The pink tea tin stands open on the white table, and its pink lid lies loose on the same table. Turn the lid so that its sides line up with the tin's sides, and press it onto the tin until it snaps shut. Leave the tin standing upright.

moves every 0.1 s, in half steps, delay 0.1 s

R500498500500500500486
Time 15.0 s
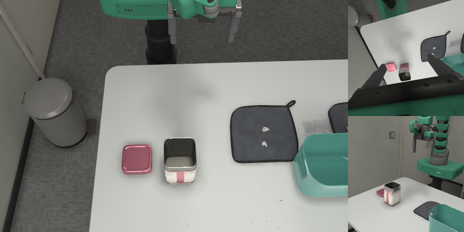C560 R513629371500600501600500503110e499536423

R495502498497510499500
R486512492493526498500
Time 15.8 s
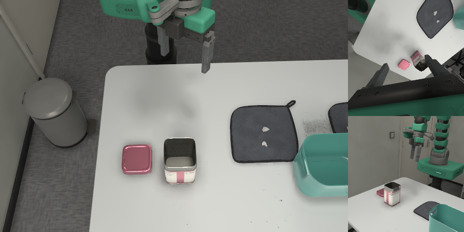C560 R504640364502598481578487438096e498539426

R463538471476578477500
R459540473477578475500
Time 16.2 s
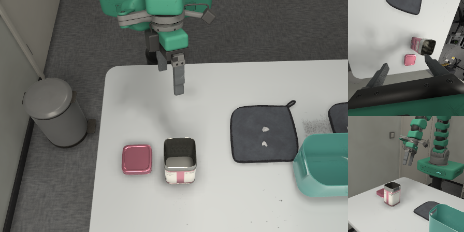C560 R496649358503593465529465411096e497545425

R464538473476574466500
R464540473477572462500
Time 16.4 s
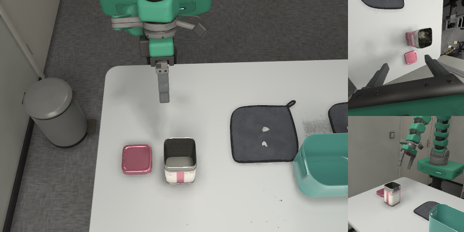C560 R492653355503590456499456410096e495548424

R465540477477572457500
R465540477478570455500
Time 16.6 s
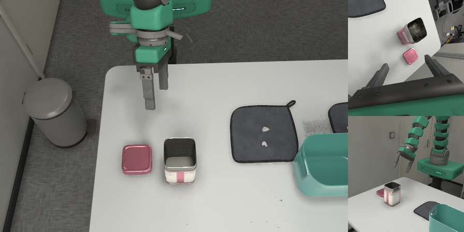C560 R488658352503586448469452418096e489551422

R464542480480568454500e387558475
R466542479479566450500e387572479
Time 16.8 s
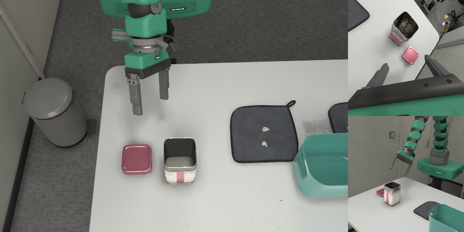C560 R485663350503581441442454433096e478555419

R470542477477562447500e387586484
R471544479478560442500e388600488
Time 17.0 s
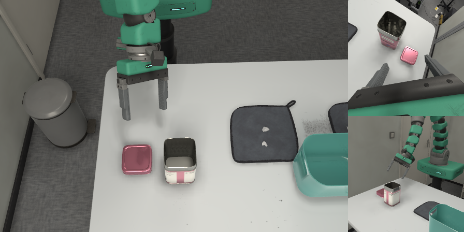C560 R481667347503576435420462453096e466562417

R475536480481548452500e406594496
R484524487487532466500e429576504
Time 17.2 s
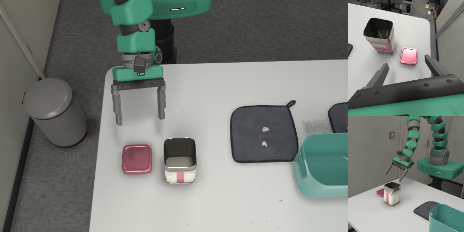C560 R478672345503570429406477474096e455573415

R488518492491522476500e455554500
R489516494492518479500e494522485
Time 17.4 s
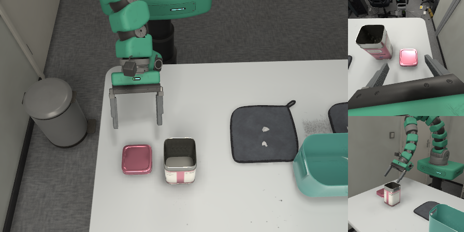C560 R476675343503566425402489486096e445583415

R488516492493516481500e529500469
R489520494494512485500e520506473
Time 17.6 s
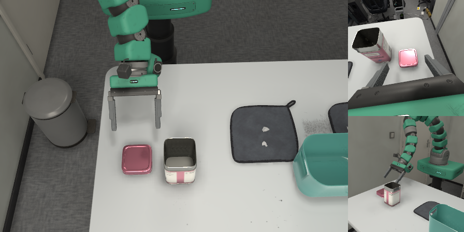C560 R475677342503564423401494491096e446584414

R489524494498508490500e495524482
R492518497e488522492
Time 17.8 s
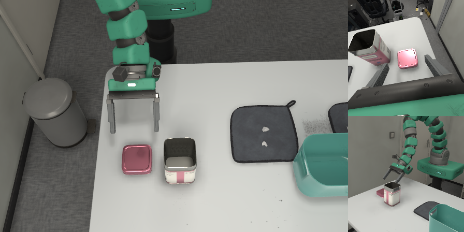C560 R474679342503563422400499495096e448584411

R497506499499500498500e494510496
Re499502498
